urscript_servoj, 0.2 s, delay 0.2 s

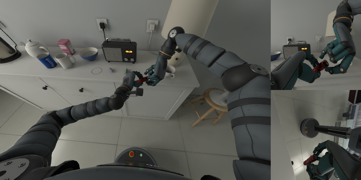R joints 94 22 -89 60 -58 97 0, 490 -31 115, 17 69 -71, -81 -31 -50, 35, tips 15 22 124, 24 72 126, 6 72 125, -10 41 66, -21 39 59. L joints 42 38 -66 124 -14 -62 106, 493 4 89, 53 -55 -64, -84 -25 -49, 16, tips 14 -31 124, 23 -62 125, 7 -62 125, -10 -43 56, -22 -42 51. Torso joints 634. Camera 130 7 468, 61 5 -79, 8 -100 0
servoj([1.6455, 0.3769, -1.5472, 1.0482, -1.0099, 1.6859, 0.0079]) # right
rq_move(162) # right
set_thumb([0.015, 0.022, 0.124]) # right
set_index([0.024, 0.072, 0.126]) # right
set_middle([0.006, 0.072, 0.125]) # right
set_ring([-0.010, 0.041, 0.066]) # right
set_little([-0.021, 0.039, 0.059]) # right
servoj([0.7380, 0.6577, -1.1574, 2.1707, -0.2418, -1.0869, 1.8494]) # left
rq_move(213) # left
set_thumb([0.014, -0.031, 0.124]) # left
set_index([0.023, -0.062, 0.125]) # left
set_middle([0.007, -0.062, 0.125]) # left
set_ring([-0.010, -0.043, 0.056]) # left
set_little([-0.022, -0.042, 0.051]) # left
set_torso([0.634])

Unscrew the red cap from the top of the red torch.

servoj([1.4951, 0.4092, -1.4632, 0.8276, -0.6564, 1.6762, 0.5396]) # right
set_ring([-0.010, 0.041, 0.065]) # right
servoj([0.5371, 0.4266, -1.2357, 2.0093, -0.9426, -1.3094, 2.0773]) # left
rq_move(252) # left
set_thumb([0.017, -0.053, 0.116]) # left
set_index([0.021, -0.052, 0.122]) # left
set_middle([0.006, -0.053, 0.121]) # left
set_ring([-0.010, -0.043, 0.055]) # left
